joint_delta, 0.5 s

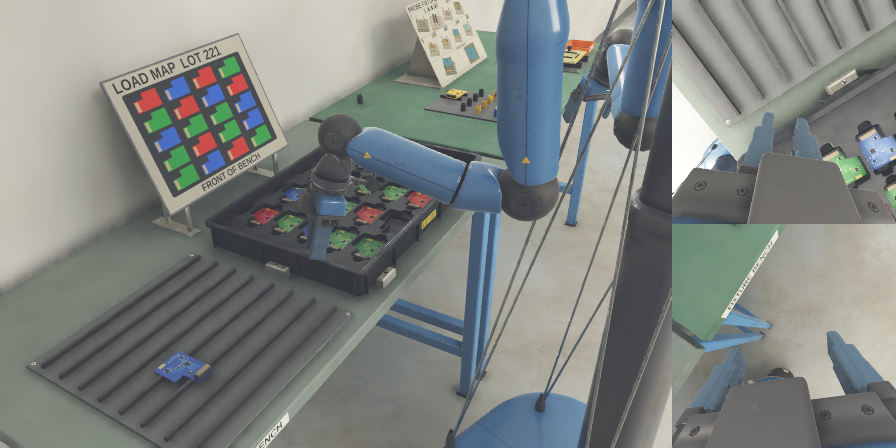R joints 51 -11 121 10 -86 -23, 341 -474 114, 39 -20 -90, -45 -89 0, 94. L joints 34 -14 122 -7 -96 31, 322 412 97, 11 22 -97, 91 -41 1, 25. Torso joints 799. Base. Camera -486 962 729, 69 -51 -51, -62 -79 -4

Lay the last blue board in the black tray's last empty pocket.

R500500500499500500500 L678611390494500500500 B500500500
